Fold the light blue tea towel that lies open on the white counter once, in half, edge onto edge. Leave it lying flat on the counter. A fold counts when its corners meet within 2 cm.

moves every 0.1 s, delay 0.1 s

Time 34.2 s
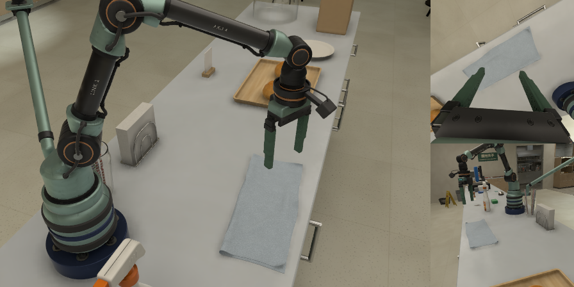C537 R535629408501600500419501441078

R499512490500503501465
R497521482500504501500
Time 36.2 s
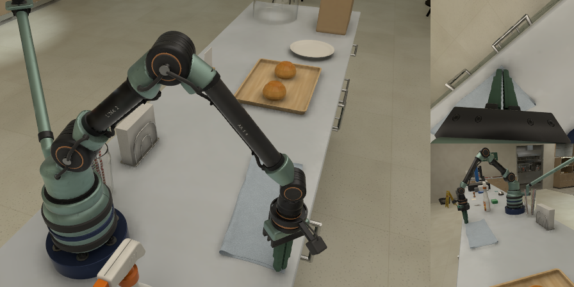C537 R533676372499600500409500459003

R501503500
hold
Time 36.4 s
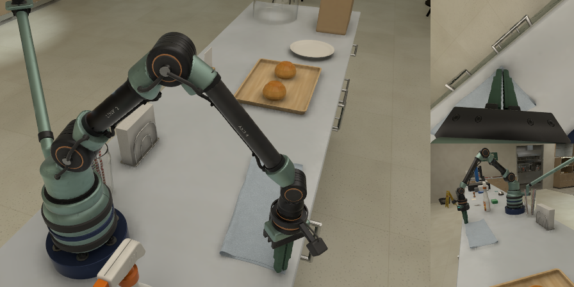C537 R533676371500600500409500459003

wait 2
R499497500
R499489501500500500506
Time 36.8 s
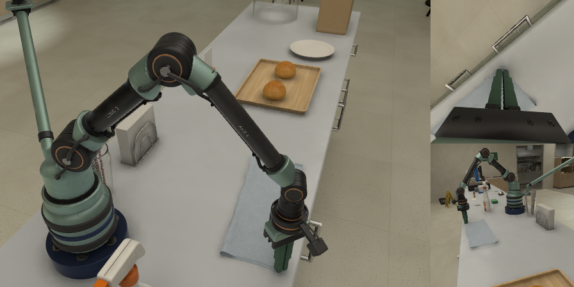C537 R533676371500600500409500459003

R500477502
R500466505500500500526
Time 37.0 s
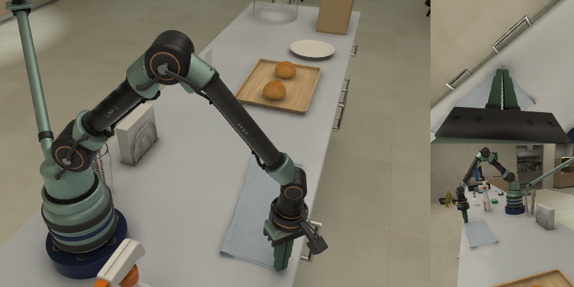C537 R533674372500600500409500459003

R500459510
R499454515500500500521
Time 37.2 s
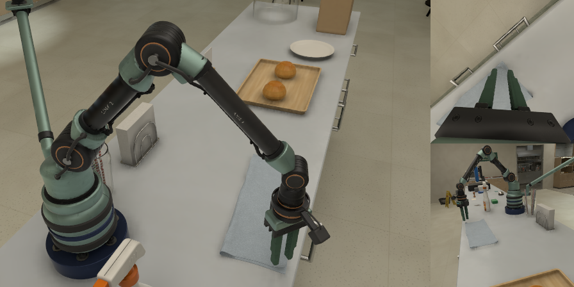C537 R533664373500600500409500459029

R499454520
R499457524500500501521
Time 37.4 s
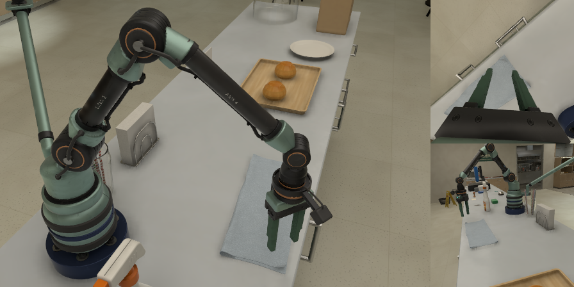C537 R533656376500600500409500459050

R500463525
R500471523500500500509
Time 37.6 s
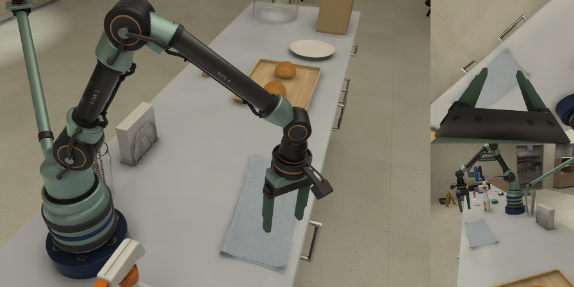C537 R533647381500600500409500459071

R499479518
R499488512
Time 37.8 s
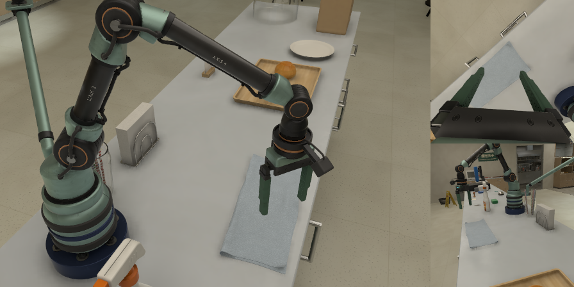C537 R533639387500600500409500459080

R500495506
hold
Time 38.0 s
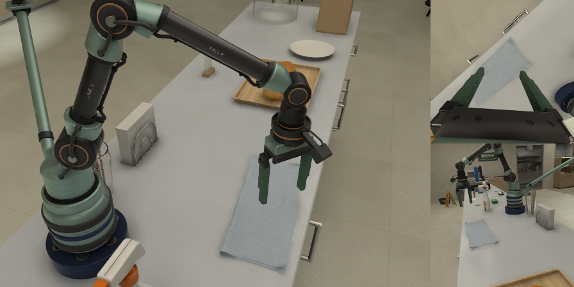C537 R532637389500600500409500459080

hold
hold
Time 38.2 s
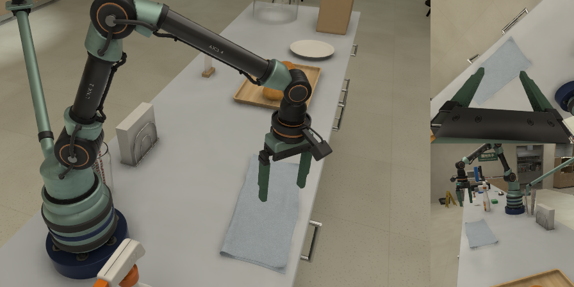C537 R533637389500600500409500459080

hold
hold
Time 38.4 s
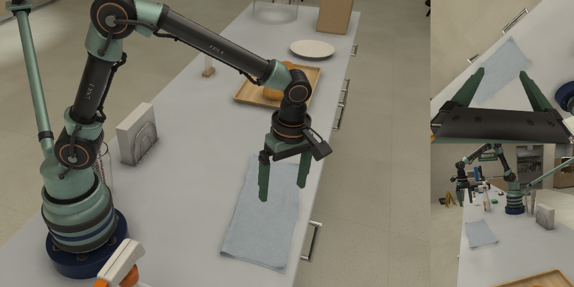C537 R533637389500600500409500459080

hold
hold
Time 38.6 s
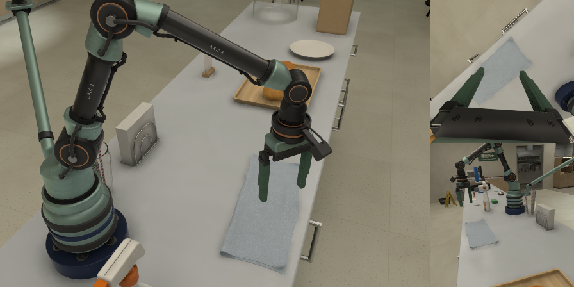C537 R533637389500600500409500459080

hold
hold
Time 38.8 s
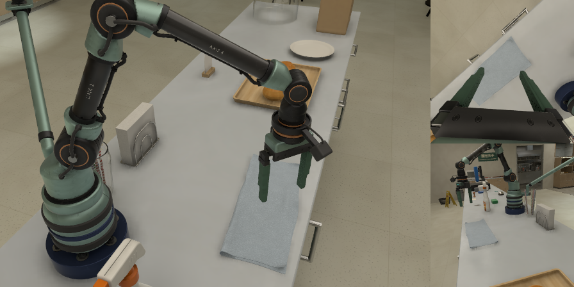C537 R533637389500600500409500459080

done
